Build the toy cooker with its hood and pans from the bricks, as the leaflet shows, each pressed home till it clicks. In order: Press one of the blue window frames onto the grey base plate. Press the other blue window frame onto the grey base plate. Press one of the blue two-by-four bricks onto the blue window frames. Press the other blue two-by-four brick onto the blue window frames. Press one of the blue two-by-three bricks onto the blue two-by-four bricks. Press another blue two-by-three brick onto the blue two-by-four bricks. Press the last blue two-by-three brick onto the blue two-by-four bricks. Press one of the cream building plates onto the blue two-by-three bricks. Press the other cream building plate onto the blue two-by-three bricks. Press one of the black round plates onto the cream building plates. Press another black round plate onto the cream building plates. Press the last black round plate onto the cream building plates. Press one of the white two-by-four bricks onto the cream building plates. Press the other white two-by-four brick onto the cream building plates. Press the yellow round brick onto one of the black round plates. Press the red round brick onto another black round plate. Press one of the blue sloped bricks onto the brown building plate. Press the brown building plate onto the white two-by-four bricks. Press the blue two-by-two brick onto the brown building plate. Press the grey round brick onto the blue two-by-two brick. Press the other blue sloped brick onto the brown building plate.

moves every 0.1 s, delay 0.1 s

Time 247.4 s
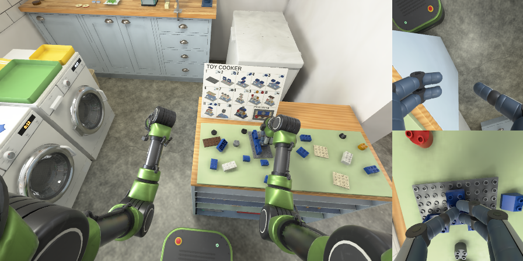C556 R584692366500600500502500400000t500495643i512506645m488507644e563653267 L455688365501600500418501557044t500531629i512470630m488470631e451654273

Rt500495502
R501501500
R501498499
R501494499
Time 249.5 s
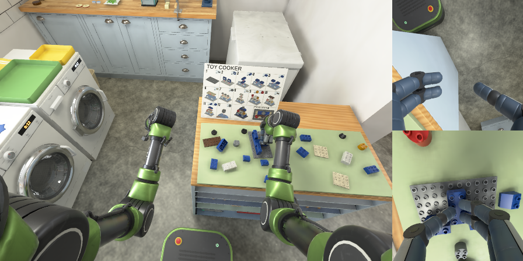C556 R584693368498600492502492400004t500489645i512510646m488509646e565651273 L455688365501600500418501557044t500531629i512470630m488470631e451654274

hold
hold
hold
R501499499i500498501
R502488500
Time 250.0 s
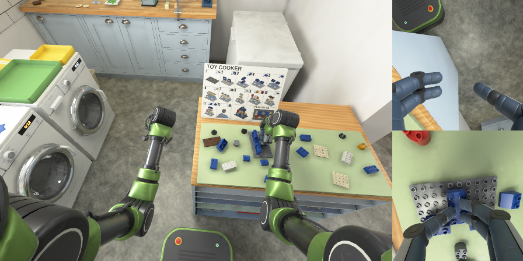C556 R584693368499600491502491400004t500489645i512511646m488510646e565651273 L455688365501600500418501557044t500531629i512470630m488470631e452654274

R502476500503500500500
R499467499506499499500t500496500i500504500m500505500
R484467496508492499500t500487500i500513500m500513500
R471471496507486499500t500479500i500520500m500521500
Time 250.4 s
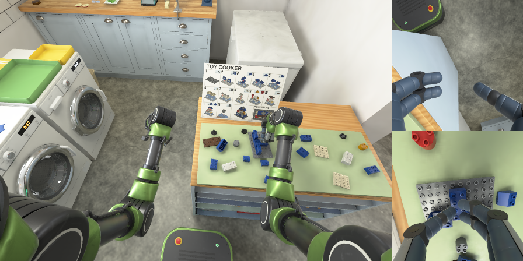C556 R584686367499600495503495400008t500487645i512511647m488512647e564652270 L455688364501600500418501557044t500531629i512470630m488470631e451654272

R473481497504487499500t500475500i500522500m500523500
R484490499502492499500t500474500i500526500m500527500
Rt500477500i500526500m500525500
hold
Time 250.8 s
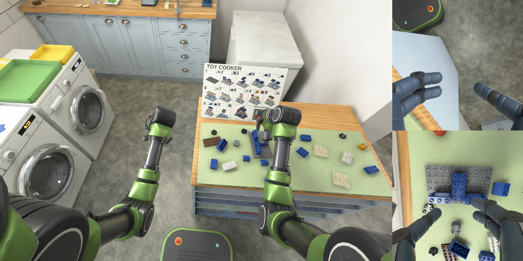C556 R577680367501600500516500401065t500457646i512539647m488540647e562652270 L455688365501600500418501557044t500531629i512470630m488470631e451654273

Ri500510499
hold
hold
R490500497500497500500
